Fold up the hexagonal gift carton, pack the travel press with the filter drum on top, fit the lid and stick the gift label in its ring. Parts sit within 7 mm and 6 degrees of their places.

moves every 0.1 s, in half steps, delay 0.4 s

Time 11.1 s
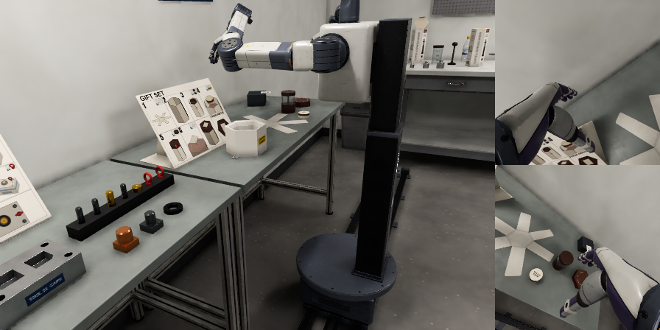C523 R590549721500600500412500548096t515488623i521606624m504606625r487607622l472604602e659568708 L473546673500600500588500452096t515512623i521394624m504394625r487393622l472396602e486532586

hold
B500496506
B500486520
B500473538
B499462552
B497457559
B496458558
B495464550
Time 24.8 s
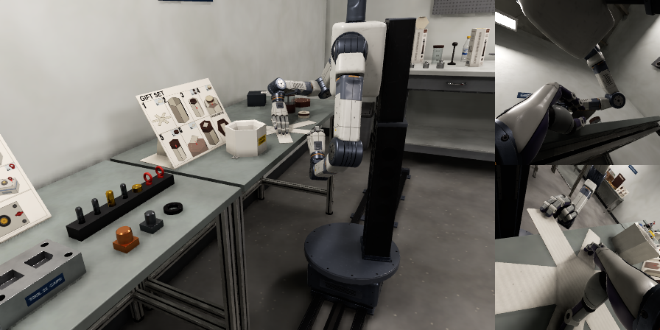C523 R538629660499600498506498400096t514463606i521630607m504629609r487630605l470624585e600593729 L575628635506500600500600500006t516465625i524445626m506444626r490460566l479461559e577608522

R503490497t503504503m500500501 Lt502485494i497510496m499508495r500499498l500499499
R503464497 Lt503473487i496516493m498514492r500500497l500500498
R499430496t501502501 Lt505466481i494519491m498517490l501500497
R497408495t498498498m500501498 Li494517492r500500497l501499497
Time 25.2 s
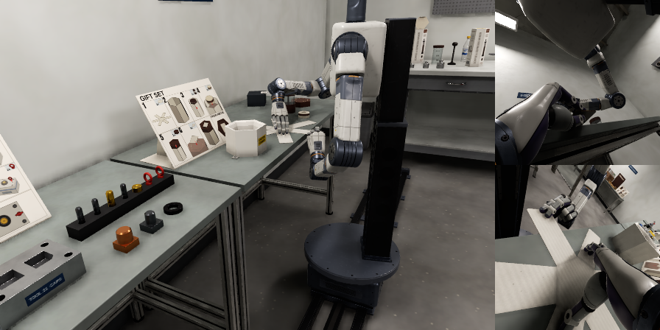C523 R538629660499600498506498400096t515463606i521630607m504629609r487630605l470624585e600593729 L575628635506500600500600500000t515461625i524448626m507447626r490460566l479461559e577608522

R497398497t498497497 Lt505466482i492515493m496517491r500500497l501499497
R498400506t498497498 Lr500500497
R503410524 Li494518492r500500497l500500498
R508424547501500498500
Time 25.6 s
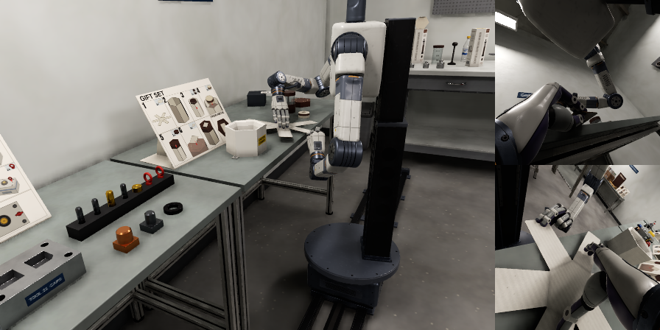C523 R538619659500600499506499400096t517467609i521630607m504629610r487630605l470624585e597591730 L575628635506500600500600500000t515460624i526451625m508449625r490460563l479461557e577608522

R513452573 Li494517492r500499497l500500498
R517474593
R518490602501502498500
R518496602e571456535 L500496500r499499499l500499499
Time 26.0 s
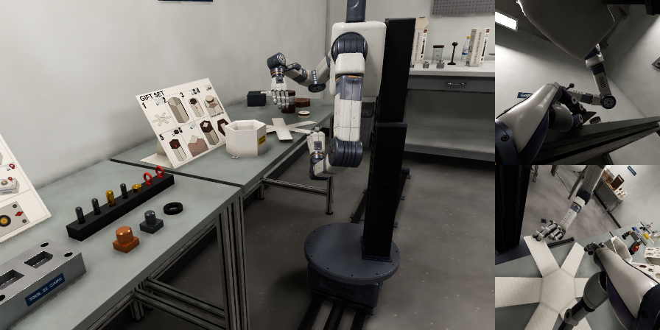C523 R538598662500600499506499400096t515464607i521630607m504630608r487630605l470624585e590585733 L575628635506500600500600500000t514460624i524451625m506449625r491460560l479460554e577608522

R517496600 L499474497501500503500
R517496600 L495450494503500505500
R516496602503500499500 L494428492502500507500r500499499l500499499
R516494602 L493414489504500508500
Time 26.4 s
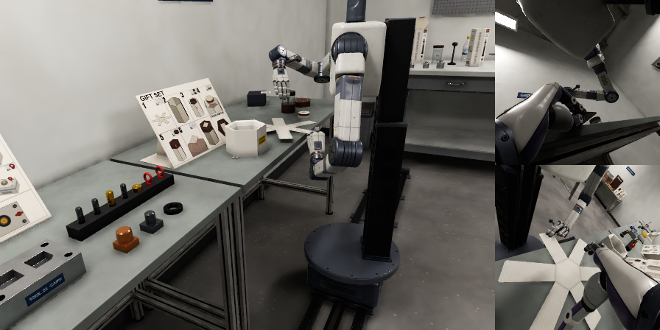C523 R542593682500600499505499400096t515464607i521630607m504630608r487630605l470624585e600575742 L575628635506500600500600500000t514460624i524451625m506449625r491459557l479460552e577608522

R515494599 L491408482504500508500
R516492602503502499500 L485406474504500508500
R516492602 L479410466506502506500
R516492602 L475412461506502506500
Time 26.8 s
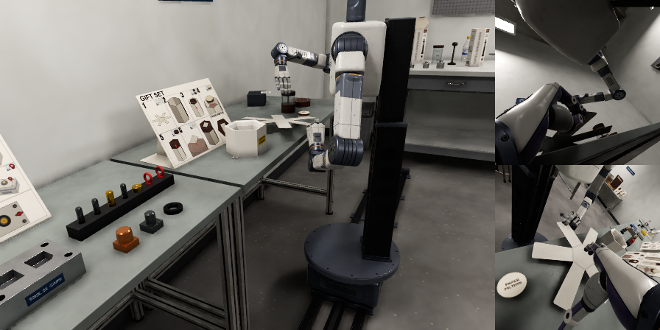C523 R545591704501600500505500400096t515464607i521630607m504630608r487630605l470624585e614564748 L574616634506499600496600501000t514460624i524451625m506449625r490458557l478458551e575605517

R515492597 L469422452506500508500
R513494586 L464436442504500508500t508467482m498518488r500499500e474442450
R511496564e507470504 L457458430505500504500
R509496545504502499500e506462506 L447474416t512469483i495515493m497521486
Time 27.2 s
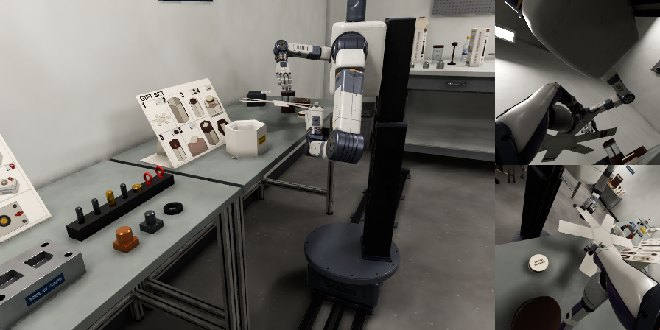C523 R549590726501600500504500400096t515464607i521630607m504630608r487630605l470624585e622554751 L571596628507496600491599504000t513460624i524451625m507449626r490458556l478458551e572597507

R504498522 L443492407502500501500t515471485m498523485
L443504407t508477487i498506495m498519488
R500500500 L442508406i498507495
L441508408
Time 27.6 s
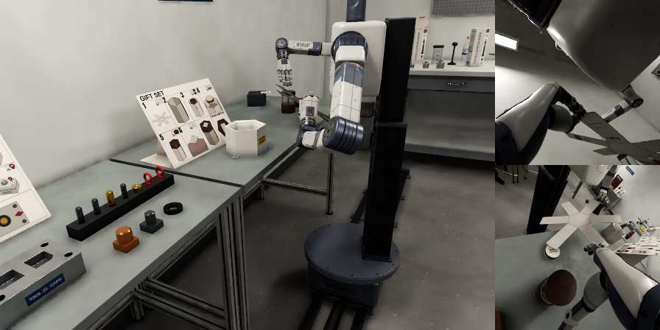C523 R552588743501600500504500400096t515464606i521630607m504630608r487630605l470624585e625548752 L562583615507494600487599507000t510451620i522458623m506447626r490457556l478458551e567585496

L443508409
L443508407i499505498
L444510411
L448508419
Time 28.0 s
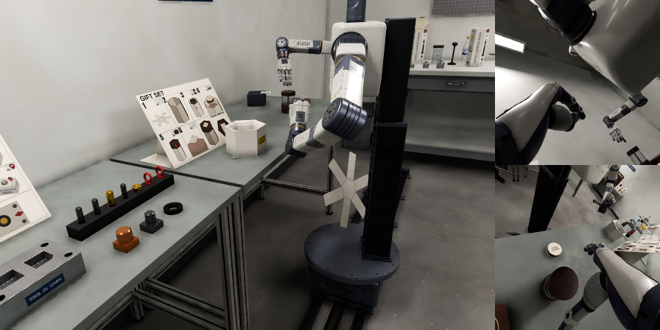C523 R552588744501600502503502400096t515464606i521630607m504630608r487630605l470624585e625545753 L550584594507494600486599507000t511450620i521461620m507446627r490457556l478458551e565569487

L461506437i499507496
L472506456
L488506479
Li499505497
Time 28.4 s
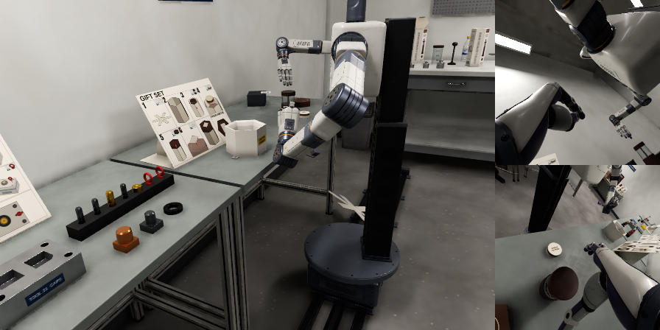C523 R552588744501600502503502400096t515464606i521630607m504630608r487630605l470624585e625545753 L538585575507494600486599507000t509450620i519459622m507446627r490457556l478458551e563559483

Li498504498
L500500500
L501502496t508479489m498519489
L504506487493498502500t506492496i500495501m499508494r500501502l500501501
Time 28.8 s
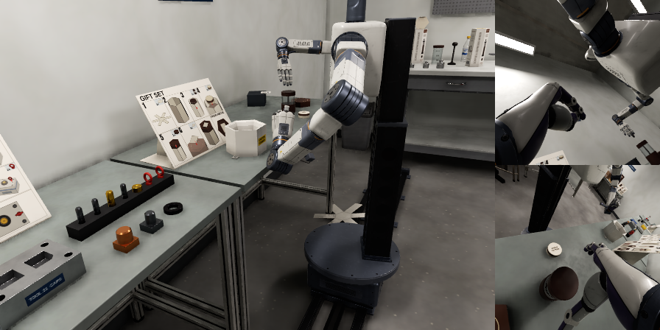C523 R552588744501600502503502400096t515464606i521630607m504630608r487630605l470624585e625545753 L533586567507494600486599507000t511450620i521461620m507446627r490457556l478458551e563557482

L510510476484496505500t504516504i502477505m500491498r500501504l501502506
L513512466477494507500t504527504i504466505m500483499r500502506l500501506
L515516459470494507500t504529505i503472504m500486499l500501504
L516520457468492509500t502523502i500483500m500486500l500500502
L514524456467492511500i499493500r500500502l500500502
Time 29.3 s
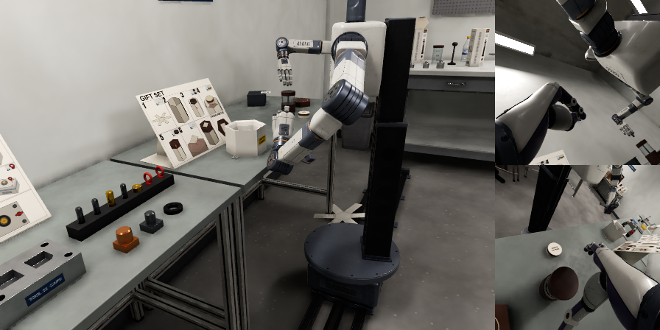C523 R552588744501600502503502400096t515464606i521630607m504630608r487630605l470624585e625545753 L534586566507496600486599505000t511450620i521461621m506446627r490457556l478458551e563556481

L509528457467494511500t500505500r500500502
L505530458467494511500i500497500r500500502
L504534459465492510500r500500502
L502534461466492508500r500500502l501501501
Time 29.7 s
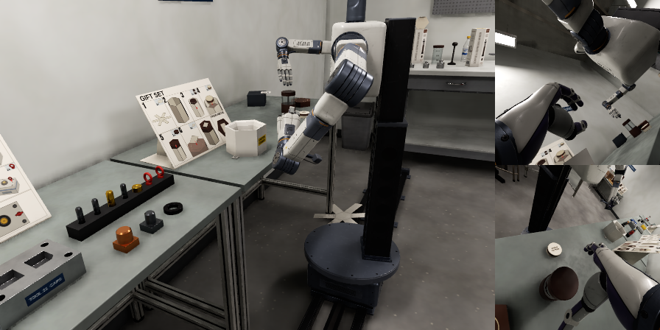C523 R552588744501600502503502400096t515464606i521630607m504630608r487630605l470624585e625545753 L536590558501516599480597484032t515477624i524429626m507430625r490459562l478460557e564542478

L497536461465492510500
L496540465467492511500
L494540465467492511500
L494540465468492509500
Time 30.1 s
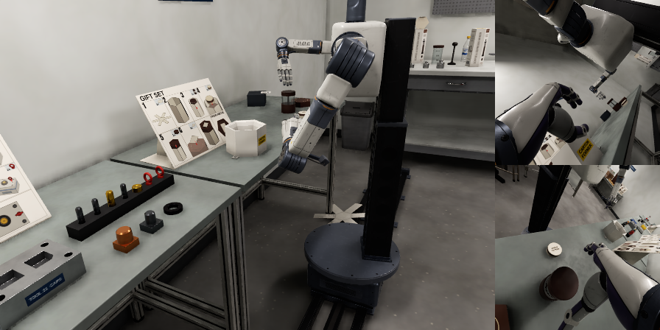C523 R552588744501600502503502400096t515464606i521630607m504630608r487630605l470624585e625545753 L538598548494540592475588460042t515482624i524425625m507425625r490459564l478460558e564529478

L492538464466492508500
L492538466465494510500
L492538466467494511500
L492540466468492509500
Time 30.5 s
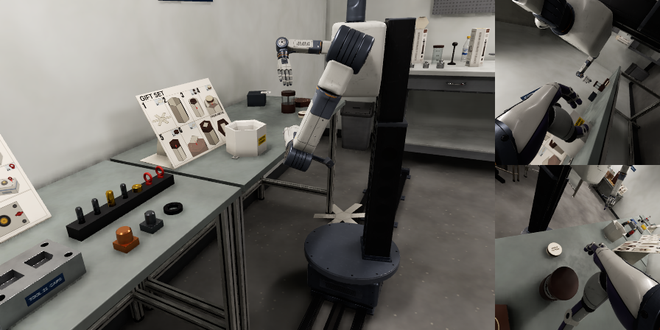C523 R552588744501600502503502400096t515464606i521630607m504630608r487630605l470624585e625545753 L536607540485560578471573438042t515482624i524425625m507425625r490459566l479461559e563522479

L492540464466492508500
L492538464465492510500
L492538466467492511500
L493536470472494508500
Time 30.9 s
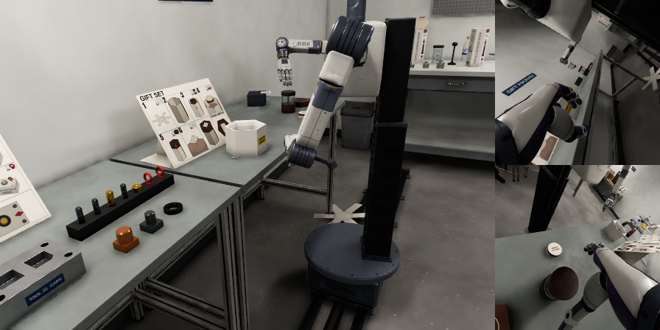C523 R552588744501600502503502400096t515464606i521630607m504630608r487630605l470624585e625545753 L534616532476576560471554421042t515482624i524425625m507425625r490459566l479461559e563517480

L495530477477494505500
L497520484484496505500
L498508493
hold
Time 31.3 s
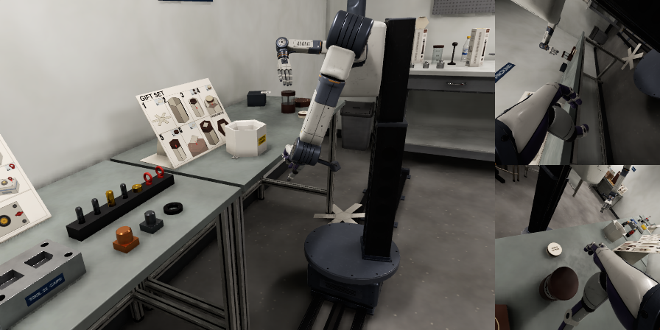C523 R552588744501600502503502400096t515464606i521630607m504630608r487630605l470624585e625545753 L532625523467586539473530409042t515482624i524425625m507425625r490459566l479461559e563514480

hold
R496498507496506501500
R493496515494512500500
R491492520491520501500
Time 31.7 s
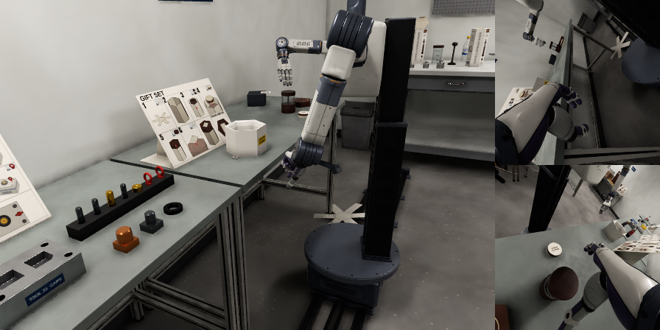C523 R552588744501600502503502400096t515464606i521630607m504630608r487630605l470624585e625545753 L531630519463589527474518405042t515482624i524425625m507425625r490459566l479461559e563513480

R490488526489528501500e506488500
R488486530489532503500
R488488530489532503500
R488490530489534503500
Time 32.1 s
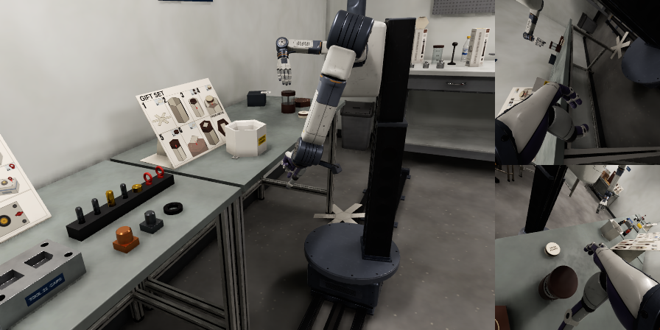C523 R551588745501600499499499400096t515464606i521630607m504630608r487630605l470624585e625545753 L531630519463589527474518405042t515482624i524425625m507425625r490459566l479461559e563514480

R490490531488536505500
R493490529488536505500
R495490528490534505500
R498490527490534505500
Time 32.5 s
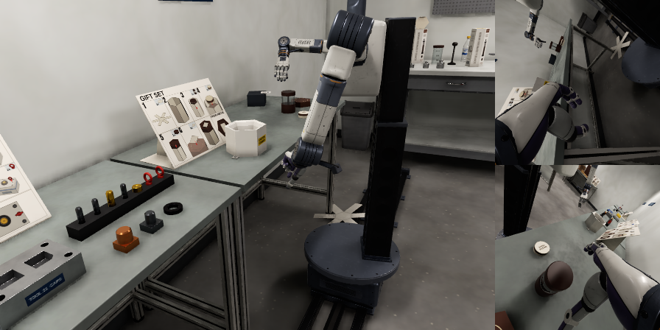C523 R549585751499600491477491403096t515464606i521630607m504630608r487630605l470624585e627544753 L531630519463589527474518405042t515482624i524425625m507425625r490459566l479461559e563514480

R500492525490536505500
R504494526492536506500
R509496526494534505500
R511496524494534505500
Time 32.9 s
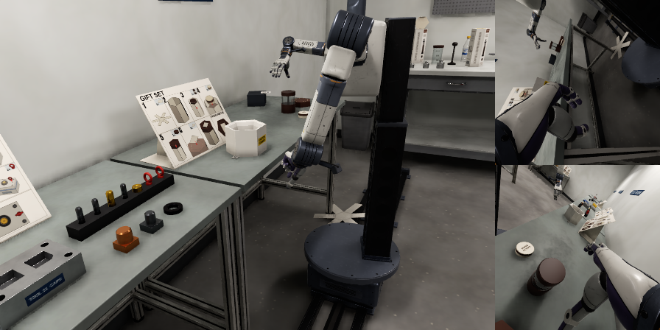C523 R547583757492598483453481414096t515464606i521630607m504630608r487630605l470624585e630550751 L531630519463589527474518405042t515482624i524425625m507425625r490459566l479461559e563514480

R512496523494536506500
R516498522494536506500
R522498522494536505500e534534473
R525498520497536503500
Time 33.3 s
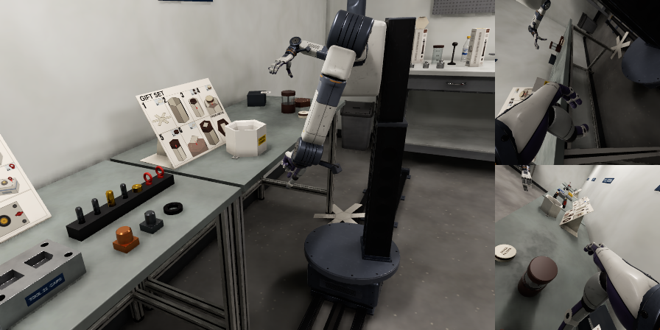C523 R548581763483596480433474431096t515464606i521630607m504630608r487630605l470624585e634559747 L531630519463589527474518405042t515482624i524425625m507425625r490459566l479461559e563514480

R528500519497536503500
R533504517497536503500
R537506516497536503500
R544506514496536501500
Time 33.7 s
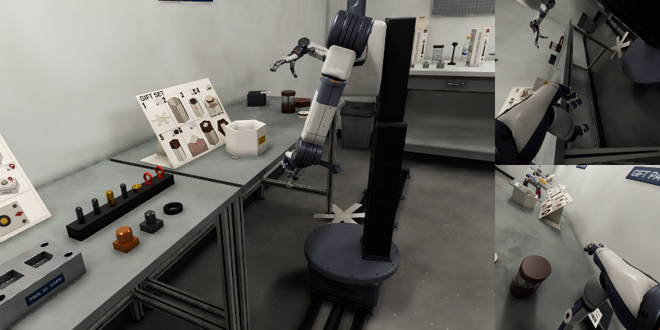C523 R551580768474595481418468453096t515464606i521630607m504630608r487630605l470624585e640568741 L531630519463589527474518405042t515482624i524425625m507425625r490459566l479461559e563514480

R548508513496536501500
R553510511496536499500
R558512510497536497500e545520451
R562514509497536497500
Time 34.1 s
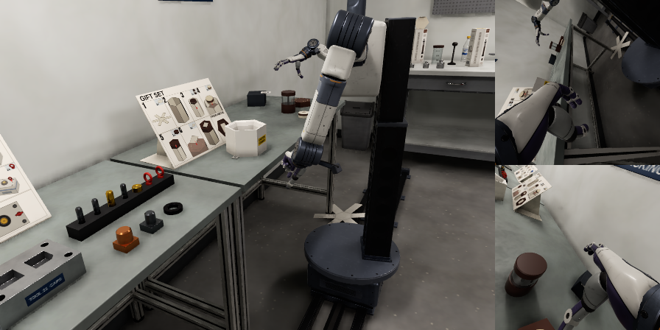C523 R558581772467594487409465478096t515464606i521630607m504630608r487630605l470624585e647575734 L531630519463589527474518405042t515482624i524425625m507425625r490459566l479461559e563513480

R567516507495536496500
R570516505495536496500
R573520506493536496500
R578520506493536496500
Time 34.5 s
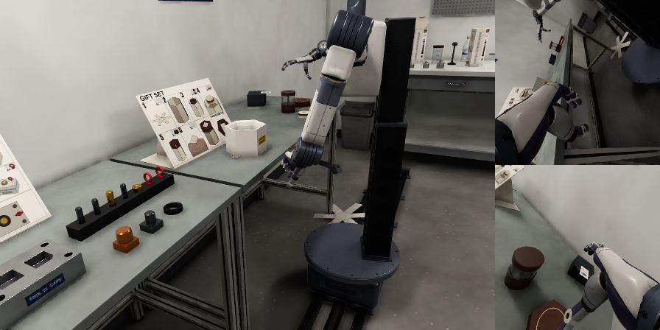C523 R569583775465593494406465505096t515464606i521630607m504630608r487630605l470624585e656581724 L531630519463589527474518405042t515482624i524425625m507425625r490459566l479461559e563514480

R583520503493536496500
R584518499493536496500
R582518499493534496500
R580520500491534495500
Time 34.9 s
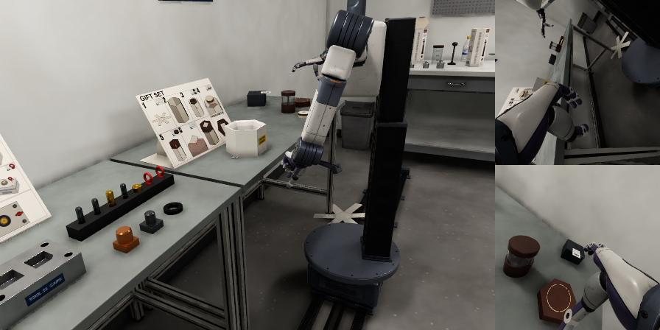C523 R584587776466594499411468532096t515464606i521630607m504630608r487630605l470624585e664585711 L531630519463589527474518405042t515482624i524425625m507425625r490459566l479461559e563513480

R581522502491536495500
R583520503493536496500
R581520502492536498500
R581522502492536498500
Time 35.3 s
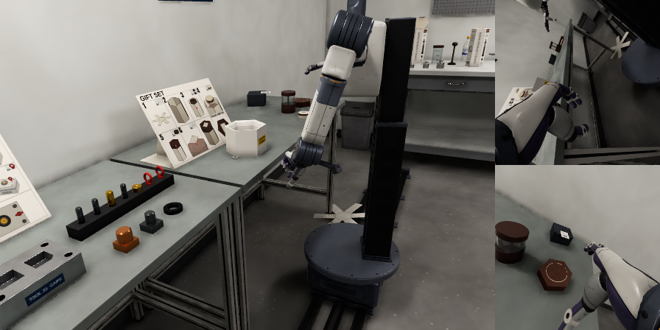C523 R602591777469595503422473556096t515464606i521630607m504630608r487630605l470624585e670587698 L531630519463589527474518405042t515482624i524425625m507425625r490459566l479461559e563514480

R579526502493536496500
R577528501493536496500
R578532499493536496500
R576536497494534494500
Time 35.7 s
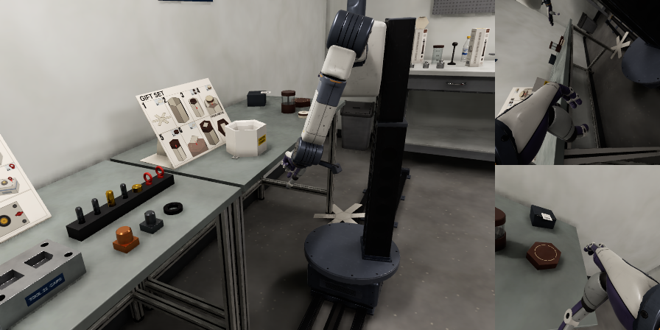C523 R620595777472596505439479577096t515464606i521630607m504630608r487630605l470624585e674588687 L531630519463589527474518405042t515482624i524425625m507425625r490459566l479461559e563514480

R575538494494534494500
R575542494494536494500
R573548494492536491500
R571554493492536491500
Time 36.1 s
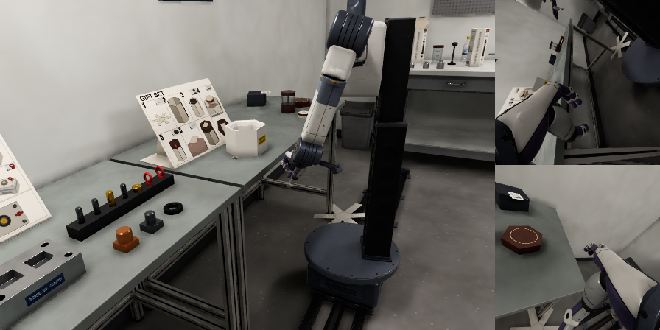C523 R638601777476597507462485591096t515464606i521630607m504630608r487630605l470624585e675588678 L531630519463589527474518405042t515482624i524425625m507425625r490459566l479461559e563514480

R568556492492536491500
R566564491493534489500
R564570491493532487500
R560570490492532487500
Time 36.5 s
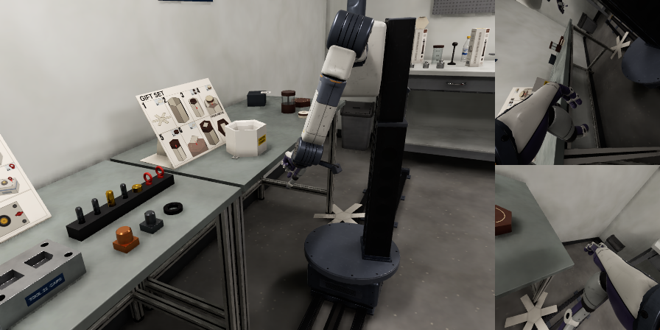C523 R654611776483598507487491599096t515464606i521630607m504630608r487630605l470624585e675590671 L531630519463589527474518405042t515482624i524425625m507425625r490459566l479461559e563514480

R550564493491528489500
R538550493492520491500
R523534495496512492500
R509516497499506496500
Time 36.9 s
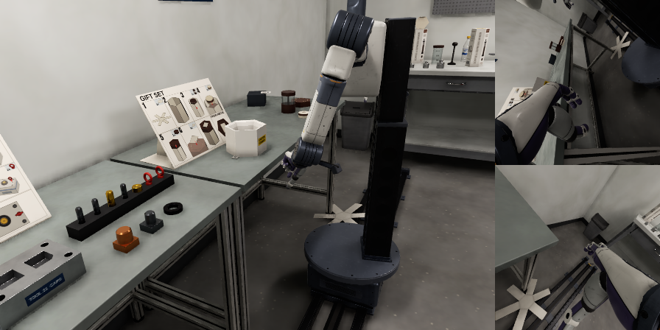C523 R669624774491600505512497599096t515464606i521630607m504630608r487630605l470624585e671593667 L531630519463589527474518405042t515482624i524425625m507425625r490459566l479461559e563514480

hold
hold
hold
R500502500
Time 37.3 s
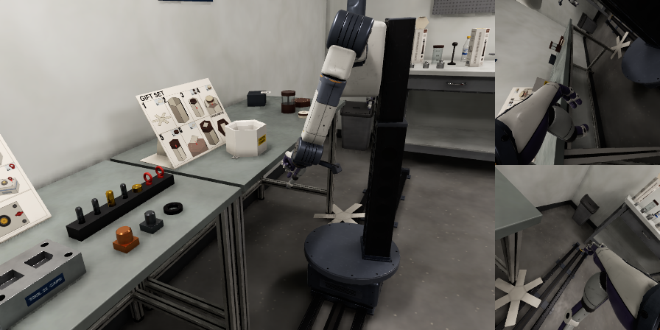C523 R678635772498600500528500596096t515464606i521630607m504630608r487630605l470624585e668596667 L531630519463589527474518405042t515482624i524425625m507425625r490459566l479461559e563514480

R500506500e497508501 L500506500e504506499
R500514500e499514502 L500514500e504514499
R500520500e500520500 L500520500e502520501
R500524500e500526500 L498524499e500524500
R500530500e500532500 L498530499e500530500
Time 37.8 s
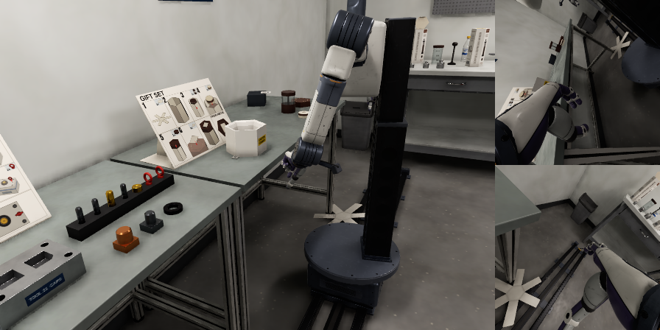C523 R678636772499600500529500596096t515464606i521630607m504630608r487630605l470624585e668596667 L531630519463589527474518405042t515482624i524425625m507425625r490459566l479461559e563514480

R498538499e500538500 L500538500e500536500
R500544500e500542500 L500544500e500544500
R500548500e497544501 L500548500e501548498
R500552500e497544501 L500552500e501552498
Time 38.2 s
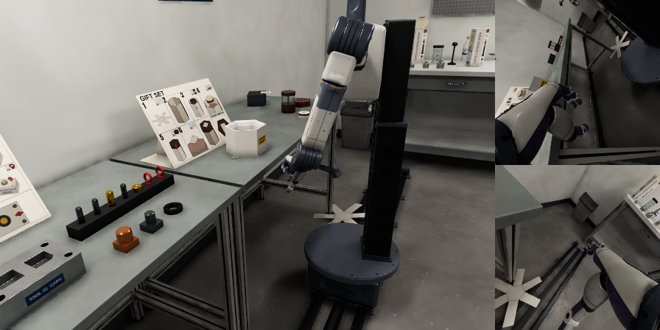C523 R678640772499600500529500596096t515464606i521630607m504630608r487630605l470624585e668600667 L531634519463589527475518405042t515482624i524425625m507425625r490459566l479461559e564518480

R500548500e498544499 L500548500e501548498
R500542500e500542500 L500542500e500542500
R500538500e500540500 L500540500e500538500
R500540500e500540500 L500540500e500540500
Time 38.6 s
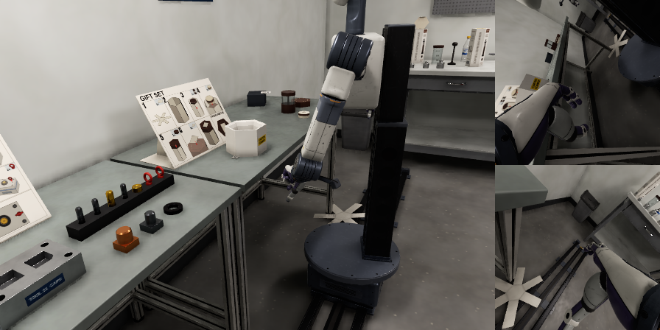C523 R678649772499600500529500596096t515464606i521630607m504630608r487630605l470624585e667609667 L531644519463589527474518405042t515482624i524425625m507425625r490459566l479461559e564527480

R500542500e500542500 L500542500e500540500
R498544499e500542500 L500542500e500542500
R500540500e500540500 L500540500e500538500
R500536500e502540501 L500538500e500538500
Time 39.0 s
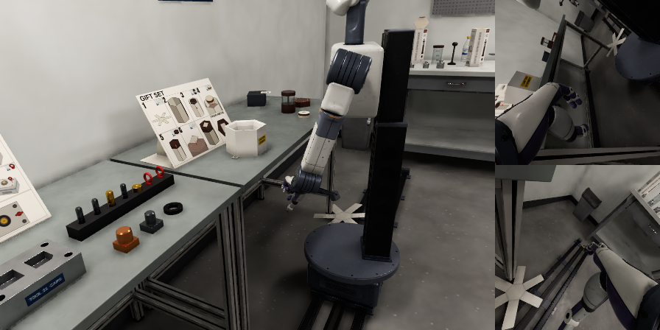C523 R678659772499600500529500596096t515464606i521630607m504630608r487630605l470624585e667618667 L531653519463589527474518405042t515482624i524425625m507425625r490459566l479461559e564537480

R500540500e499542502 L500540500e500540500
R500542500e499542502 L500540500e500540500
R500540500e502540501 L500540500e500540500
R500542500e502542501 L500542500e500542500
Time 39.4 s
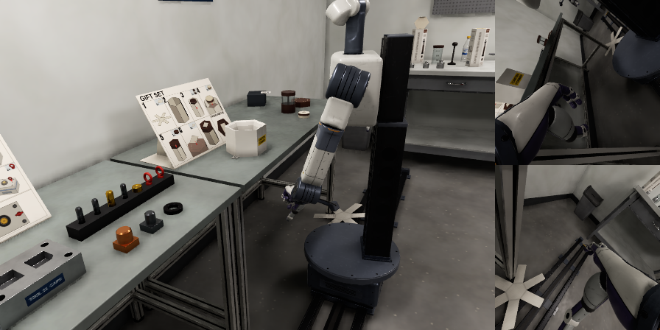C523 R678668772499600500529500596096t515464606i521630607m504630608r487630605l470624585e667627667 L531662519463589527474518405042t515482624i524425625m507425625r490459566l479461559e564546480

R500542500e499542502 L500542500e500542500
R500540500e499542502 L500542500e500540500
R500542500e499542502 L500544500e500544500
R500542500e500542500 L500542500e500542500
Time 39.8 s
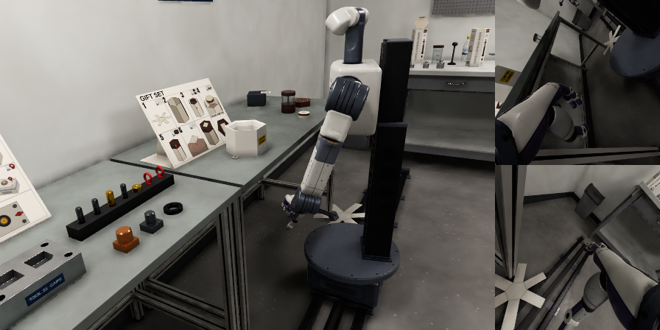C523 R678677772499600500529500596096t515464606i521630607m504630608r487630605l470624585e667636667 L531671519463589527474518405042t515482624i524425625m507425625r490459566l479461559e564555480

R500542500e500542500 L500540500e500540500
R500540500e502542501 L500540500e500540500
R500542500e500542500 L500542500e500542500
R500542500e500540500 L500542500e500540500
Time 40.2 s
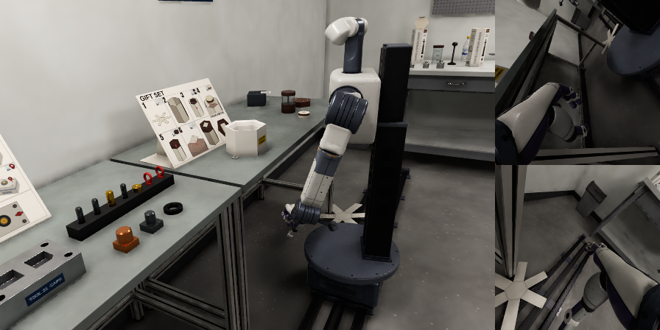C523 R678686772499600500529500596096t515464606i521630607m504630608r487630605l470624585e667645667 L531680519463589527474518405042t515482624i524425625m507425625r490459566l479461559e564564480

R500540500e500540500 L500540500e500540500
R500542500e500542500 L500542500e500540500
R500544500e500544500 L500544500e500544500
R500544500e500544500 L500544500e500544500
